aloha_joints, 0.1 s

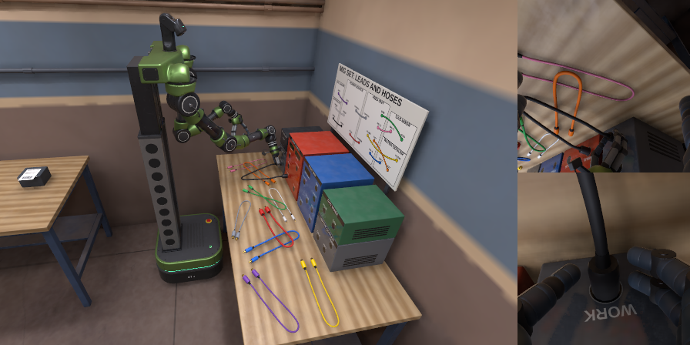R joints -31 33 57 -38 -95 -55, 650 27 55, 30 9 -95, -2 100 9, 40, tips 0 -29 146, 12 28 147, -12 28 147. L joints 16 -16 136 3 -76 -152, 429 262 162, 22 -31 -93, 82 58 0, 126, tips 0 75 146, 12 -74 147, -12 -74 147. Torso joints 638. Base. Camera 164 -1505 1061, 19 81 -56, 98 -20 4
[0.275, -0.271, 2.375, 0.059, -1.323, -2.651, 1.00, 0.000, 0.075, 0.146, 0.012, -0.074, 0.147, -0.012, -0.074, 0.147, -0.538, 0.583, 1.000, -0.666, -1.660, -0.965, 0.31, 0.000, -0.029, 0.146, 0.012, 0.028, 0.147, -0.012, 0.028, 0.147, 0.638, 0.000, 0.000, 0.000]

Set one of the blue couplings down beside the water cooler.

[0.275, -0.271, 2.375, 0.059, -1.323, -2.651, 1.00, 0.000, 0.075, 0.146, 0.012, -0.074, 0.147, -0.012, -0.074, 0.147, -0.546, 0.557, 1.089, -0.676, -1.711, -0.995, 0.31, 0.000, -0.029, 0.146, 0.012, 0.029, 0.147, -0.012, 0.029, 0.147, 0.638, 0.000, 0.000, 0.000]
